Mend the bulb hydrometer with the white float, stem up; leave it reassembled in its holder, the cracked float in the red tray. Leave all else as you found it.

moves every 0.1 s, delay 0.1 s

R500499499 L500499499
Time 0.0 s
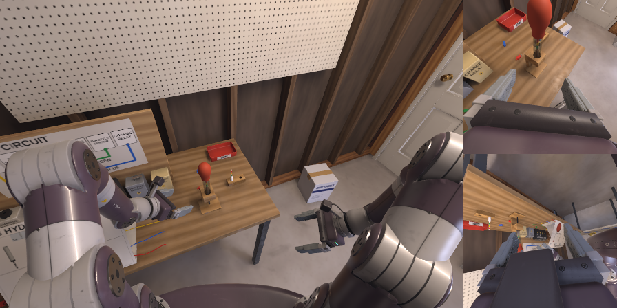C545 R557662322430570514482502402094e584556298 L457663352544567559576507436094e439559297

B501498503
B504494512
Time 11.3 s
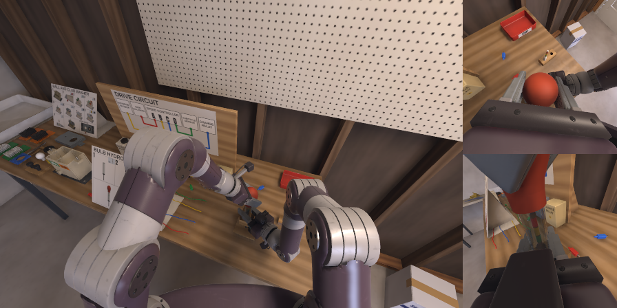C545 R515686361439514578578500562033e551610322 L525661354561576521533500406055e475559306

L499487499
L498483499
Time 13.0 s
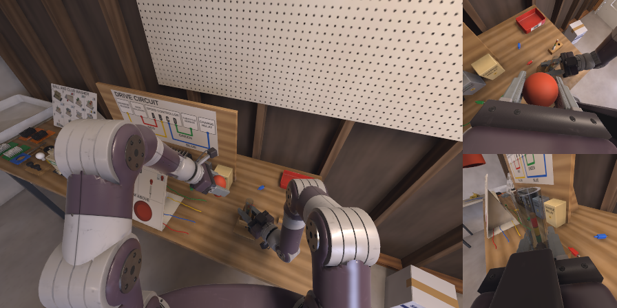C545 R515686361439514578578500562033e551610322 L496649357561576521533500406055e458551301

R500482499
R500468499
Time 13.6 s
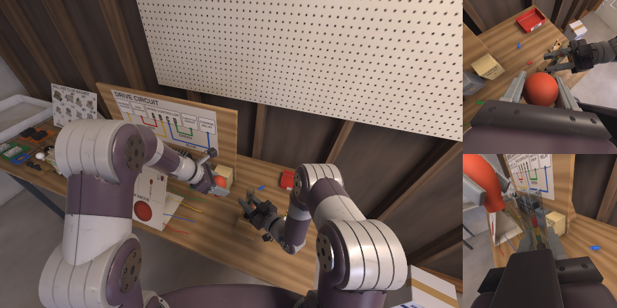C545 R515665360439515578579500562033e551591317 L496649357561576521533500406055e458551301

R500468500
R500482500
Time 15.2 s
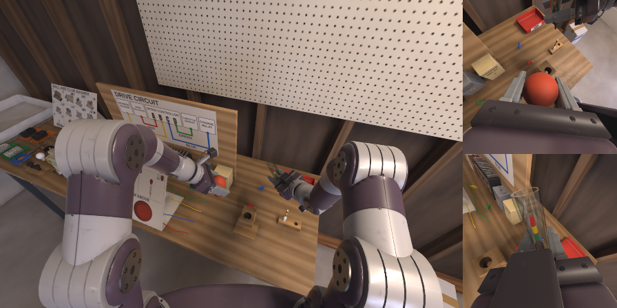C545 R548656380466547581575461554033e561566306 L496648357561576521533500406055e458551301

R538515520497505482500
R538518520497505482500
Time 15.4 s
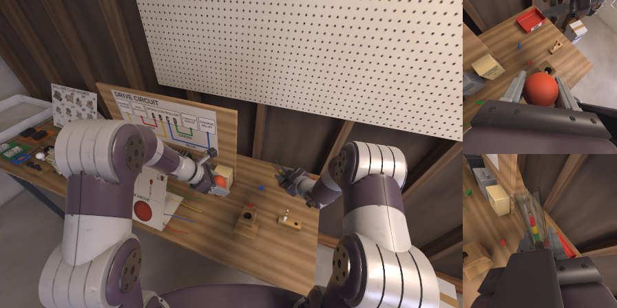C545 R556660385475552582570452552033e563568308 L496648357561576522533500406055e458551301

R537521520498505481500
R538523520498505481500
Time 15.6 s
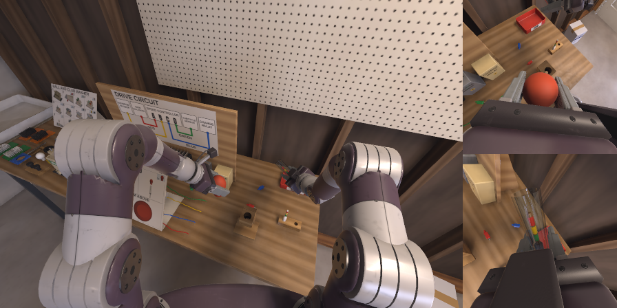C545 R564664390485556581565444551033e564570310 L496648357561576522533500406055e458551301

R538525519498505481500
R538528519498505481500
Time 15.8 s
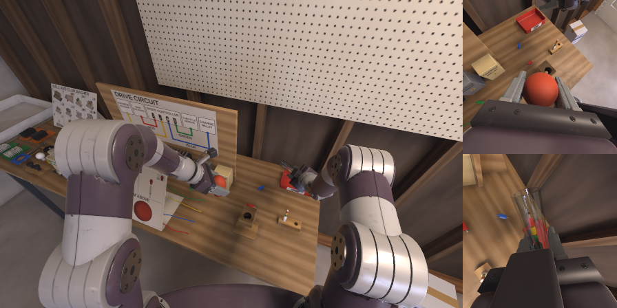C545 R573669395495559581558436550033e566575313 L496648357561576522533500406055e458551301

R537530518498505482500
R536532518498505482500
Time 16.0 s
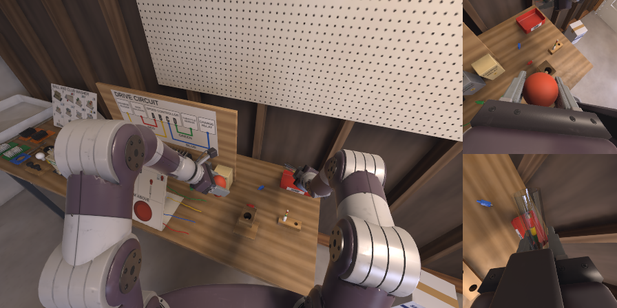C545 R581676399506560580550429550033e567581317 L496648357561576522533500406055e458551300

R535533518498505482500
R535534518498505482500
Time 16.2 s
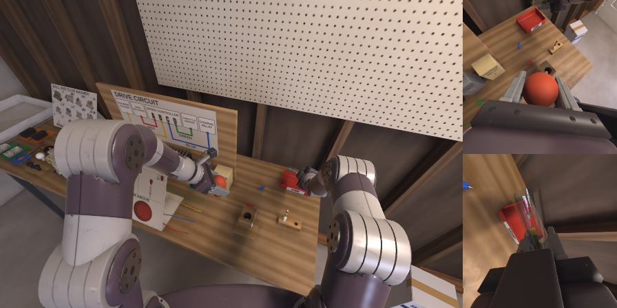C545 R589683404516560578542424550033e568589320 L496648357561576522533500406055e458551300

R534534517498505482500
R534533516498505482500
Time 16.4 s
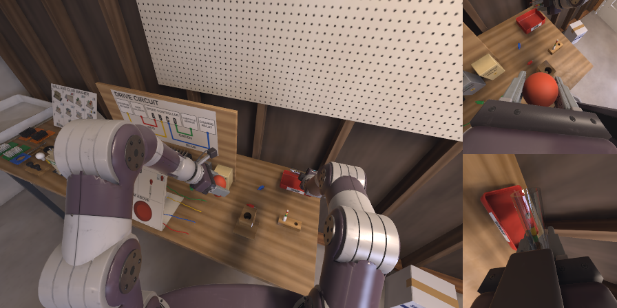C545 R597691408526559576534420550033e570599324 L496648357561576522533500406055e458551300

R533532516498504483500
R526526513499503486500
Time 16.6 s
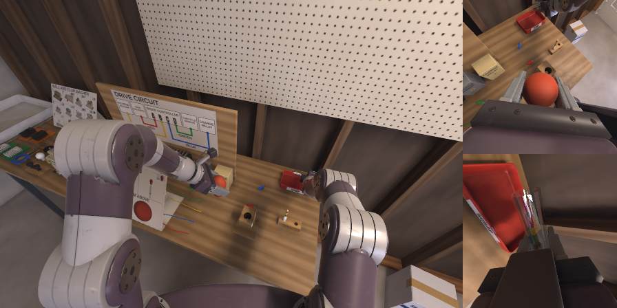C545 R605698412536556574525417550033e571609327 L496648357561576522533500406055e458551300

R518518508499503490500
R509509503500502494500
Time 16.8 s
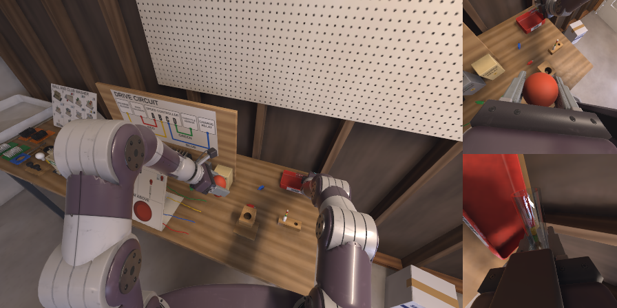C545 R609703415541554573520416551033e572619329 L496649357561576522533500406055e458551300

hold
hold
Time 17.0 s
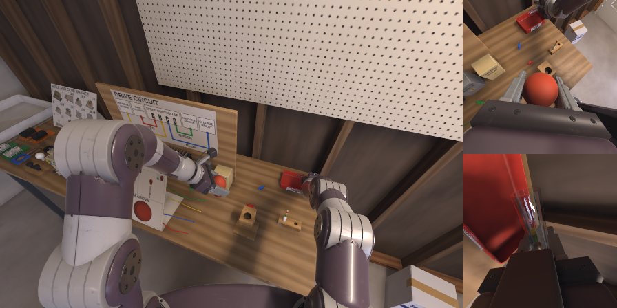C545 R612706416545552572516415551033e572623330 L496649357561576521533500406055e458551300

hold
hold
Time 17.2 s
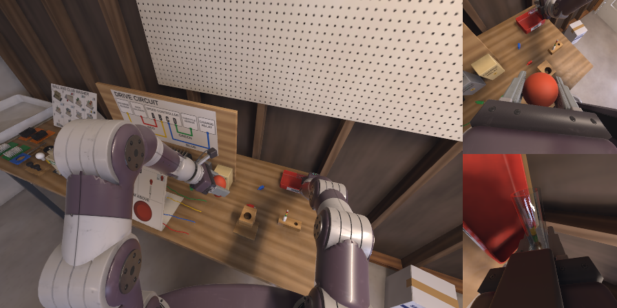C545 R612705416545552572516415551033e572624330 L496648357561576521533500406055e458551300

hold
R500498498498500496500
R500497498497500492500
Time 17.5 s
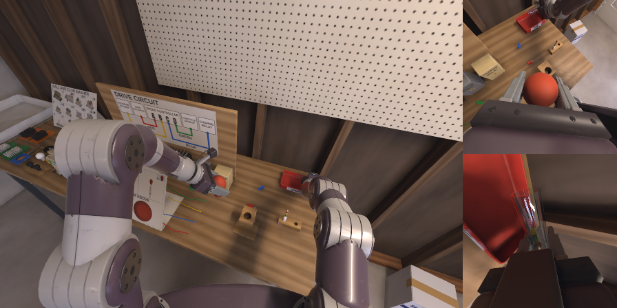C545 R612706416545552572516415551033e572624330 L496649357561576521533500406055e458551300

R499497499495500488500
R499497499494500484500
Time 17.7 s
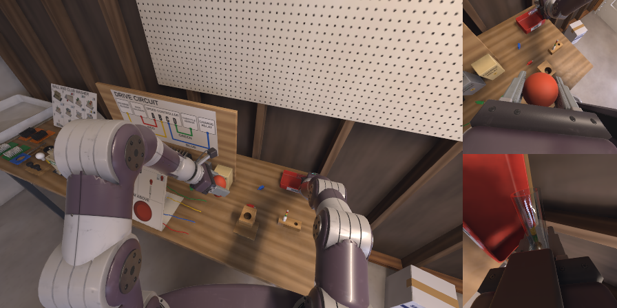C545 R612705416548551571511416553033e571624331 L496648357561576521533500406055e458551300

R500495498494500482500
R500495498493500482500
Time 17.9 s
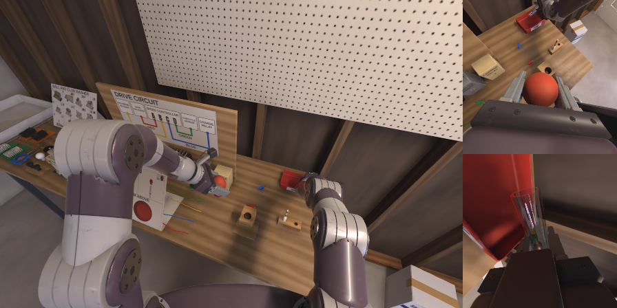C545 R612705416554548569501418557033e569625332 L496648357561576521533500406055e458551300

R502495498494501484500
R504495497495500485500
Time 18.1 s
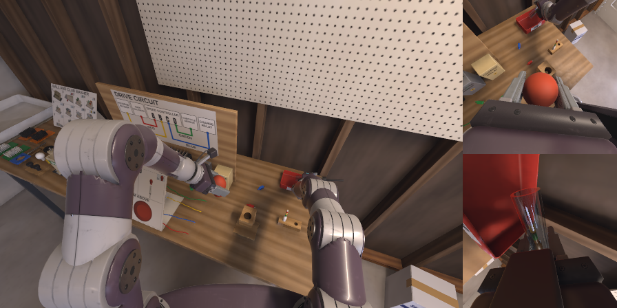C545 R612704416560544566491421561033e567626333 L496649357561576521533500406055e458551300

R510496494496500490500
R515496492498500495500
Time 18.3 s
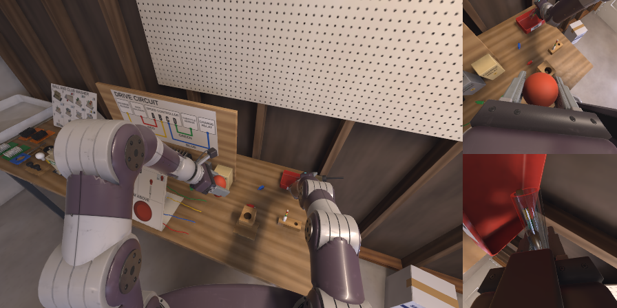C545 R613703415565540565482426564033e566628334 L496649357561576521533500406055e458551300

R514490492500500499500
R509483491501499503500
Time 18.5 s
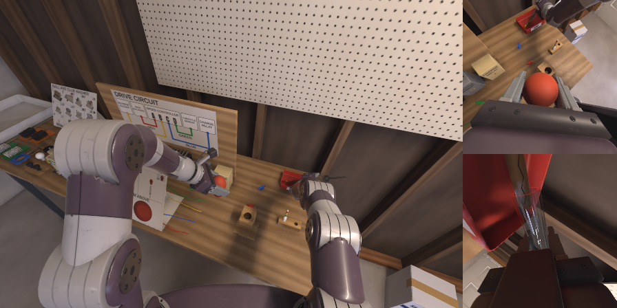C545 R616703414567539564479428566033e567628333 L496649357561576521533500406055e458551300

R498471491501499509500
R487460491501499515500
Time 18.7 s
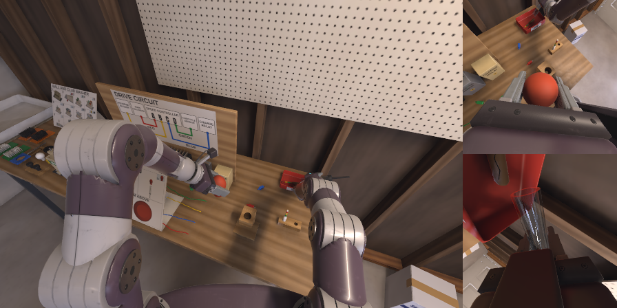C545 R618700412565539565480427565033e569623333 L496649357561576521533500406055e458551300

R480457490502498518500
R476461488502498519500
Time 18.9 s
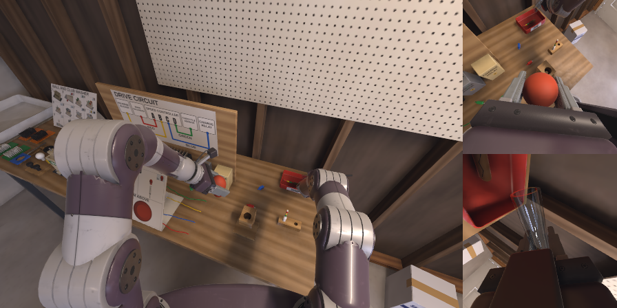C545 R616692410560545566487424564033e569611332 L496649357561576521533500406055e458551300

R473469487502498519500
R469476486502498520500
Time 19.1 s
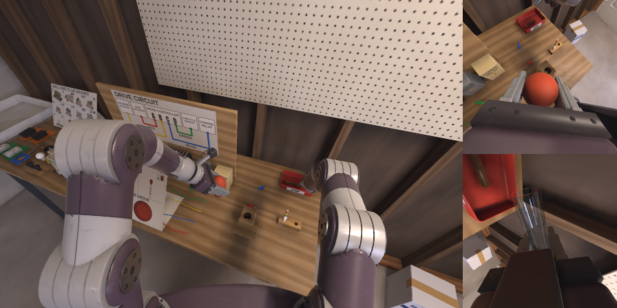C545 R611683408553551568496422562033e569599329 L496649357561576521533500406055e458551300

R467481485502497520500
R466482484502497519500
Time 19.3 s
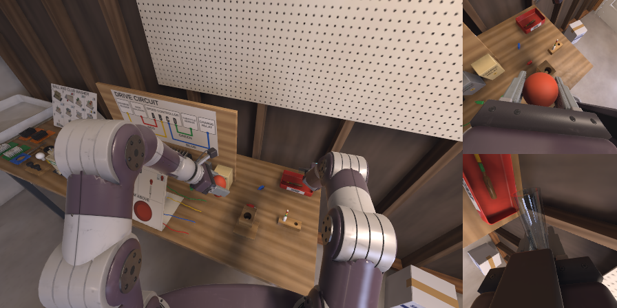C545 R604678405544557570506421561033e568590325 L496649357561576521533500406055e458551300

R466483483502497519500
R465483483502497520500
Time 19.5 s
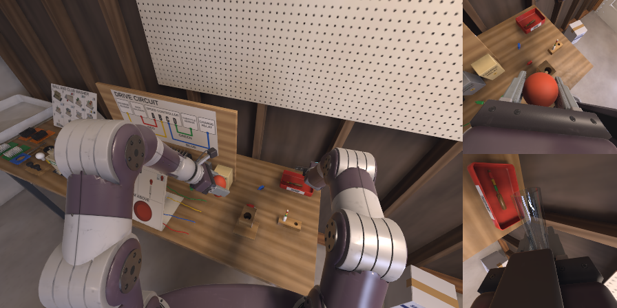C545 R599675403536560571514421560033e567583321 L496649357561576521533500406055e458551300

R465483483502497520500
R465484483502498519500
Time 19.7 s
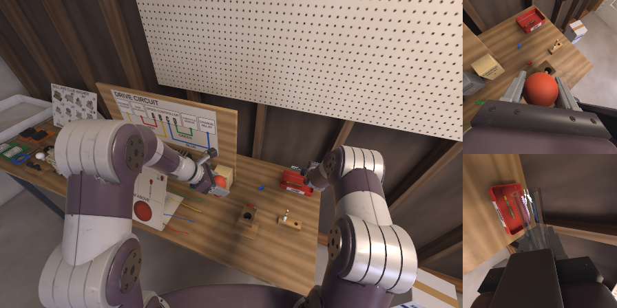C545 R592672399526563573523422559033e566578317 L496649357561576521533500406055e458551300

R464485483502497520500
R464486483502497520500
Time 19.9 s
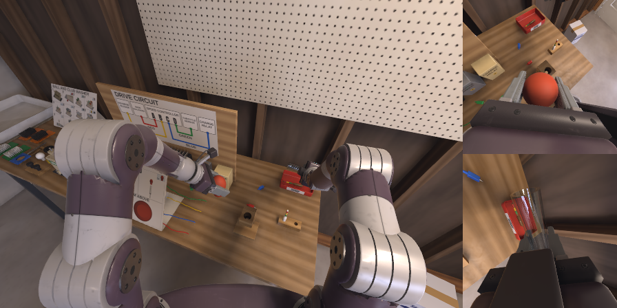C545 R583667395514565575536426557033e565573313 L496649357561576521533500406055e458551301

R463486482502497520500
R463486483503497520500
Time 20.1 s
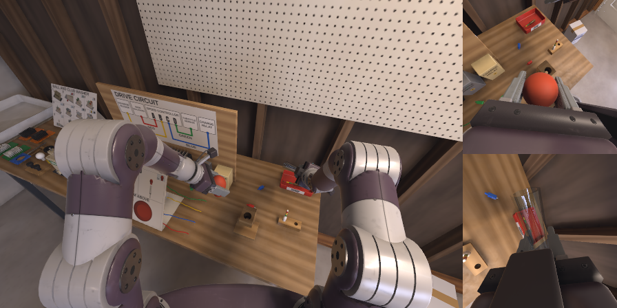C545 R577665392506565576543430557033e564569310 L496649357561576521533500406055e458551301

R463488482503497520500
R464489482503496519500
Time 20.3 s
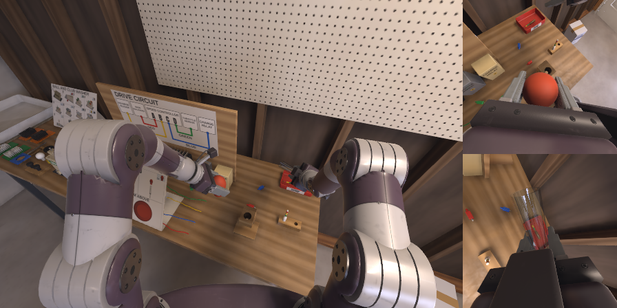C545 R567661387493563577554437556033e563566308 L496649357561576521533500406055e458551301

R464489482502496519500
R464490483502497520500
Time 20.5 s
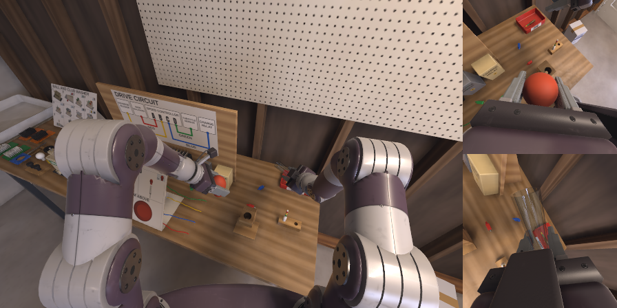C545 R562660384485560578559442556033e562564307 L496649357561576521533500406055e458551301

R463491482503497520500
R464492482503497519500
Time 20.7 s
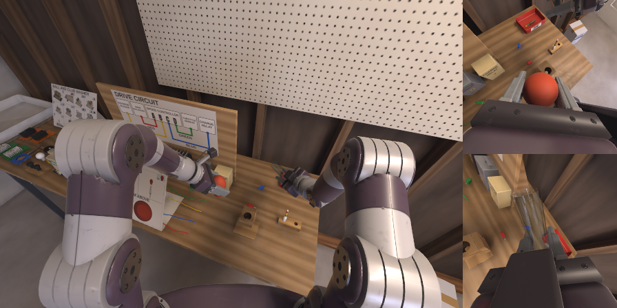C545 R552657380473555579567452557033e562563306 L496649357561576521533500406055e458551301

R464492482503497519500
R464493481503497520500
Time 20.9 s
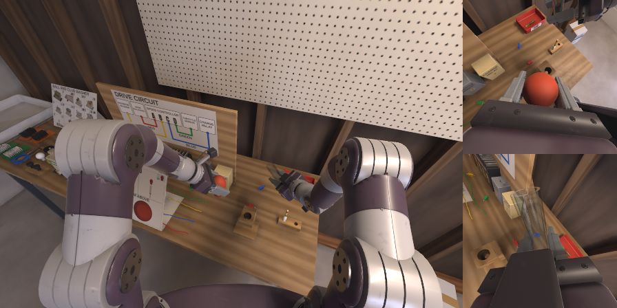C545 R545655376464549580572460557033e561564305 L496649357561576521533500406055e458551301

R464494480503497520500
R464494481503496520500
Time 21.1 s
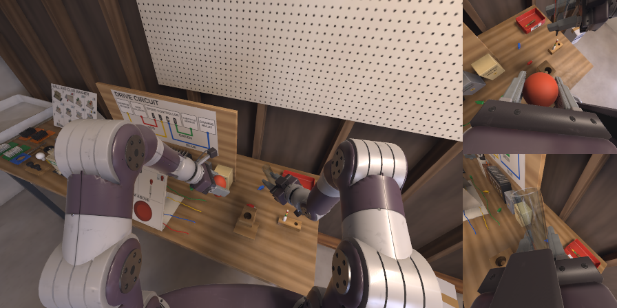C545 R537654372456541580576470557033e559565306 L496649357561576521533500406055e458551301

R464494481503496519500
R466495481503497519500
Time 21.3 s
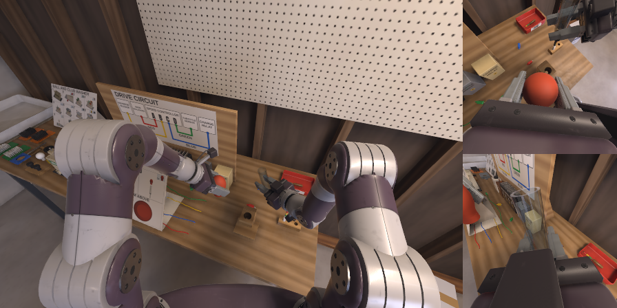C545 R529653368449533579578480559033e557567308 L496649357561576521533500406055e458551301

R469499483502498517500
R474504485502498514500
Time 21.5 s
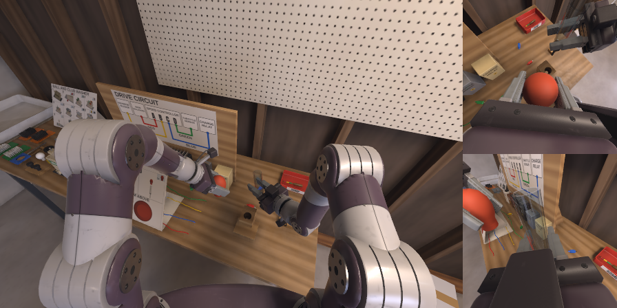C545 R522652365443524579579490560033e555571310 L496649357561576521533500406055e458551301

R485509490502498509500
R495512495
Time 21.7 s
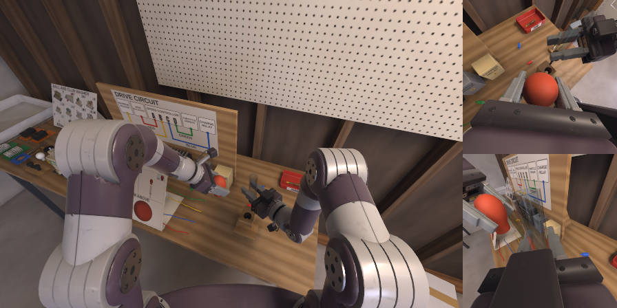C545 R516653362440517578579497561033e551575312 L496648357561576521533500406055e458551301

R499508498
hold
